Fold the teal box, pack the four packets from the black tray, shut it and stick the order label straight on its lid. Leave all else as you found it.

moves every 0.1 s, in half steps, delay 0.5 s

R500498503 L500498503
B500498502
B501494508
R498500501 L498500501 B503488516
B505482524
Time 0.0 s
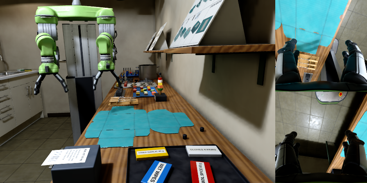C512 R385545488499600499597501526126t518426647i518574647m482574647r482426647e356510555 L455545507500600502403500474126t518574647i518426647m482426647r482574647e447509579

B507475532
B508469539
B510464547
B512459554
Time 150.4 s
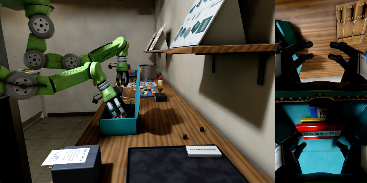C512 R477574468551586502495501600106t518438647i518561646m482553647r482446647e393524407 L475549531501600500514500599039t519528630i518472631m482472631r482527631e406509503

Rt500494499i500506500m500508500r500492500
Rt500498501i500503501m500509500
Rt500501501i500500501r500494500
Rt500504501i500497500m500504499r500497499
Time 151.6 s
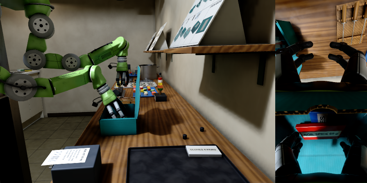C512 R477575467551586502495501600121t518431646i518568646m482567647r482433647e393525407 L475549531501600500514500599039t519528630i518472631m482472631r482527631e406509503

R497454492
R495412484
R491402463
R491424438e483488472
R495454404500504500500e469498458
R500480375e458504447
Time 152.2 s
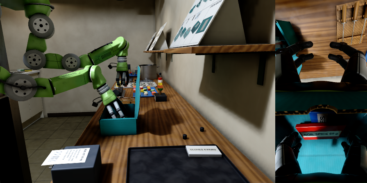C512 R477575467551586502495501600123t518430646i518570646m482570647r482431647e393525407 L475549531501600500514500599039t519528630i518472631m482472631r482527631e406509503

R508496356498504501500e453504451
R514498351498504501500e456504464
R520498351500506500500e461504477
R522500357499506498500
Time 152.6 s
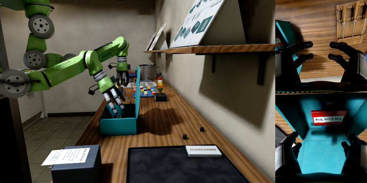C512 R476557458551586502495500600123t518430646i518570646m482570647r482431647e390521404 L475549531501600500514500599039t519528630i518472631m482472631r482527631e406509503

R532504370497506500500
R547506389t500504500i500497500m500497500r500503500
R575512417497504500500t500503501i500497501m500497501r500503501
R602516445499504498500t500507501i500490502m500491502r500510502
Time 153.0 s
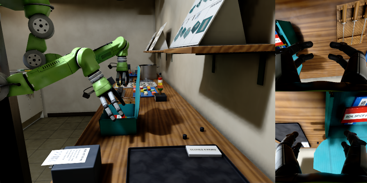C512 R479556426550586502498499600123t518430646i518570646m482570647r482431647e379522393 L475549531501600500514500599039t519528630i518472631m482472631r482527631e406509503

R622518470499504498500t500504500i500496500m500496500r500504500
R630520483499504498500t500505499i500495499m500495499r500505499
R635522490499504498500t500508499i500493499m500493499r500506499
R639524491t500508499i500495499m500490499r500505499
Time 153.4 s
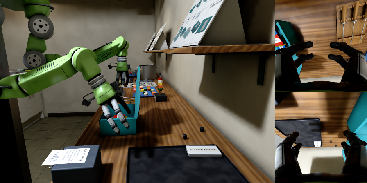C512 R486557405550586500500500600119t518432647i518568647m482568647r482433647e379523393 L475549531502600500514500599039t519528630i518472631m482472631r482527631e406509503

R637524493t500508500i500496500m500491500r500504500
R636522494500502497500t500507500i500494500m500495500r500506500
R623516494500504497500t500506500i500489500m500495500r500510500
R606510492t500506500i500495500m500495500r500505500
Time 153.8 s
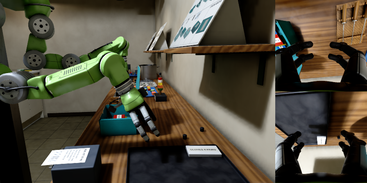C512 R512562399550587499502500600106t518439647i518561647m482561647r482440647e401523394 L475549531502600500514500599039t519528630i518472631m482472631r482527631e406509503

R590506494t500501500i500495500m500495500r500505500
R556500496i500497500r500503500
R520496499t500500501
R499498498t500499500i500499500r500501500
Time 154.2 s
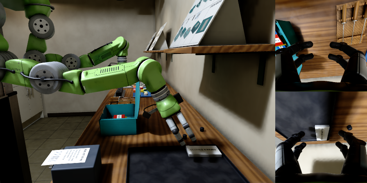C512 R541568397549587498503500600088t518449646i518553647m482551647r482447647e429516394 L475549531502600500514500599039t519528630i518472631m482472631r482527631e406509503

Rt500504500i500493500m500492500r500507500
R499500498t500501500i500499500m500499500r500501500
R504522499499502498500t500503500i500496500m500497500r500504500
R510544500t500501500i500502500m500503500r500498500
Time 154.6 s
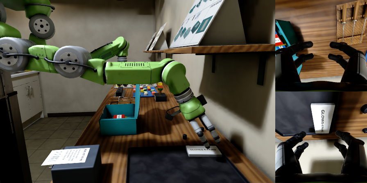C512 R557569396550587498504500600078t518452647i518546647m482546647r482453647e448504394 L475549531501600500514500599039t519528630i518472631m482472631r482527631e406509503

R507548502m500502500
R502532503
R497516502
hold
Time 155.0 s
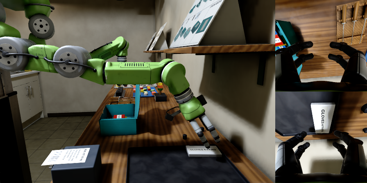C512 R557570396551586497505501600073t518454647i518543647m482543647r482457647e449504394 L475549531502600500514500599039t519528630i518472631m482472631r482527631e406509503

hold
hold
hold
hold
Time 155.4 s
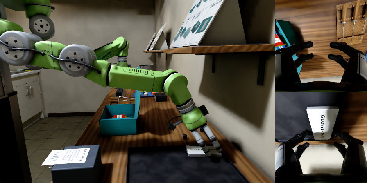C512 R559578397551586497505501600073t518455647i518544647m482545647r482455647e452503395 L475549531501600500514500599039t519528630i518472631m482472631r482527631e406509503

R495500497500500487500
R492502493498500476500
R488504489498500481500
R493502485
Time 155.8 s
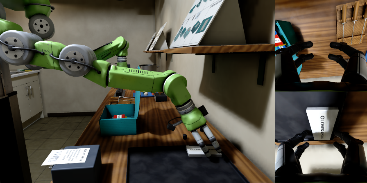C512 R559578397551586497505501600073t518455647i518545647m482545647r482455647e452503395 L475549531502600500514500599039t519528630i518472631m482472631r482527631e406509503

R496504483
R496506485t500503500m500497500r500503500
R495508494t500502500i500496500
R496510501500500500500t500506500i500489500m500491500r500509500
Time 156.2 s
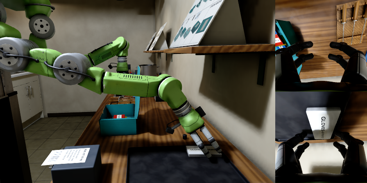C512 R558578396560580496505501600075t518455647i518546647m482545647r482455647e445511394 L475549531501600500514500599039t519528630i518472631m482472631r482527631e406509503

R495510504t500510499i500481499m500485498r500515498
R497510502
R496510501t500508499i500482499m500488498r500512498
R496510501t500505499i500487499m500492499r500508499
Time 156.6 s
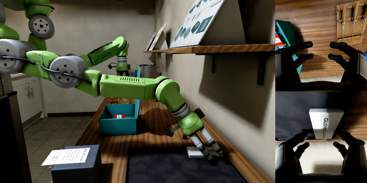C512 R558579394560580496505501600076t518456647i518548646m482543647r482456647e445511393 L475549531501600500514500599039t519528630i518472631m482472631r482527631e406509503

Rt500504499i500489499r500506499
hold
Rr500501500
Ri500491499
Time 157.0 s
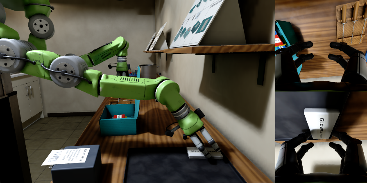C512 R559579395561579497505500600054t518466646i518536645m482529645r482470645e445511394 L475549531502600500514500599039t519528630i518472631m482472631r482527631e406509503

R495508497t500502500i500492499m500501500r500499501
R493500498r500498500
R492494496i500493499m500502500r500498500
R491492492
R492492486i500493499m500499500r500501500
R489496483m500499500r500501500
